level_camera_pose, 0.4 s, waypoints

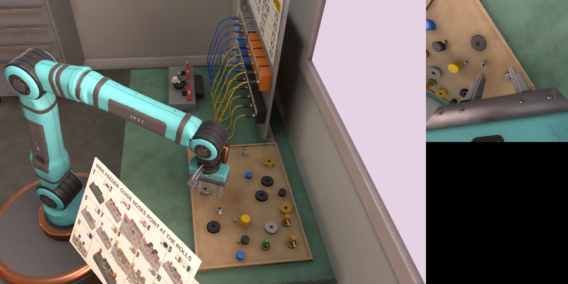R 4 916 694, 1 100 1, -95 0 31, 53. Base. Camera 1018, 1 71 70, 100 -2 0
R501729423501600501405500531053 B500500500

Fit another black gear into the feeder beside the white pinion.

R505735406500600500407500537053
